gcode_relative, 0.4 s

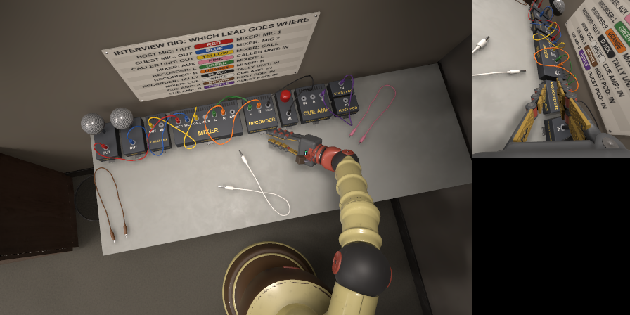R 660 124 142, 37 78 -51, 75 8 66, 26. Base. Camera 327 219 1294, 21 3 -98, 11 -99 -1

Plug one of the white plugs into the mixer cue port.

G91 G1 X-7.7 Y22.1 Z-2.9 A-10.3 B-3.4 C12.8 S25.7
